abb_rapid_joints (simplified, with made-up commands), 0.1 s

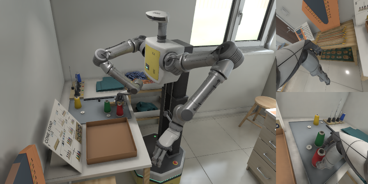R joints 90 6 -116 120 -118 98 31, 358 -54 94, 30 16 -94, 46 -89 0, 37, tips 13 14 134, 16 88 136, 6 47 80, -11 44 71. L joints 35 122 -77 111 -113 15 -124, 378 619 213, 0 0 -100, -92 -40 0, 104, tips 9 10 133, 25 -112 135, 6 -113 135, -11 -113 131. Torso joints 771. Base. Camera 784 1188 948, -37 -79 -49, -91 42 2
T_ROB_R: MoveAbsJ [90.3,5.5,-115.8,120.2,-118.3,97.6,30.8], v10, fine, tool0;
T_ROB_R: g_MoveTo 37.2;
T_ROB_R: Set_thumb [12.6,14.2,134.1];
T_ROB_R: Set_index [16.3,87.8,135.6];
T_ROB_R: Set_middle [6.4,47.3,80.1];
T_ROB_R: Set_ring [-10.8,43.6,70.8];
T_ROB_L: MoveAbsJ [35.3,121.6,-77.3,111.4,-113.4,15.3,-123.8], v10, fine, tool0;
T_ROB_L: g_MoveTo 103.7;
T_ROB_L: Set_thumb [8.8,10.0,133.1];
T_ROB_L: Set_index [24.9,-112.4,134.9];
T_ROB_L: Set_middle [6.5,-112.6,135.3];
T_ROB_L: Set_ring [-11.4,-113.2,131.3];
Set_torso [771.0];
Set_base [0.0,0.0,0.0];

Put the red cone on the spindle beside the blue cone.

T_ROB_R: g_MoveTo 31.3;
T_ROB_R: Set_thumb [13.6,19.2,134.1];
T_ROB_R: Set_index [16.3,80.8,135.6];
T_ROB_R: Set_middle [6.4,47.3,80.2];
T_ROB_R: Set_ring [-10.8,43.7,70.8];
